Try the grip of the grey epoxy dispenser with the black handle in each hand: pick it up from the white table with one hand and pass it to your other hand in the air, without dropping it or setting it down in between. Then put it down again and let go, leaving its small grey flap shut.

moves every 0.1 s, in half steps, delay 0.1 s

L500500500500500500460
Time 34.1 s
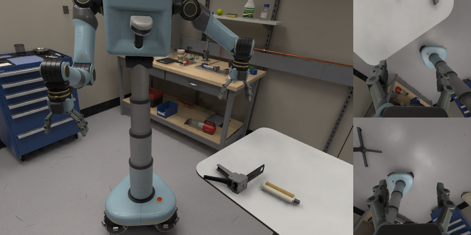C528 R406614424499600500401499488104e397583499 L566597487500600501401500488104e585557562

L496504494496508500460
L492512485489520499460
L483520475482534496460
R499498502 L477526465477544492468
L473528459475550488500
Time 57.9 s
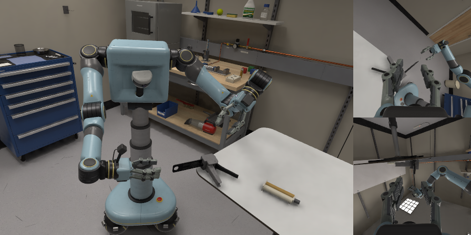C528 R487639415594514530470495595045e413619474 L546602430442564449419448527045e574618518

hold
hold
hold
hold
hold
hold
hold
R500498500
done
